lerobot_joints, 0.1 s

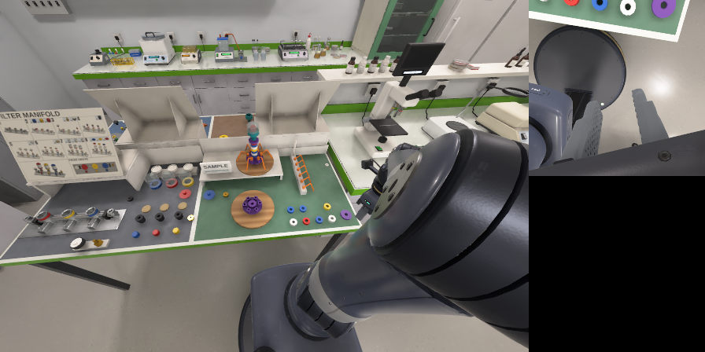R joints 45 3 112 0 65 -70, 258 -199 256, 0 0 -100, 43 -90 0, 34. Torso joints 528. Base. Head -6 49. Camera 17 144 751, 65 -7 -75, -11 -99 0
{"j1.pos": 44.9, "j2.pos": 3.1, "j3.pos": 111.9, "j4.pos": 0.0, "j5.pos": 65.2, "j6.pos": -70.1, "grip.pos": 31, "t1.pos": 528.1, "forward.pos": 0.0, "left.pos": 0.0, "turn_left.pos": 0.0, "pan.pos": -6.1, "tilt.pos": 49.0}

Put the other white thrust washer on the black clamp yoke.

{"j1.pos": 44.9, "j2.pos": 3.0, "j3.pos": 112.0, "j4.pos": 0.0, "j5.pos": 65.1, "j6.pos": -70.1, "grip.pos": 31, "t1.pos": 528.1, "forward.pos": 2.4, "left.pos": -32.2, "turn_left.pos": 0.0, "pan.pos": -6.1, "tilt.pos": 49.0}
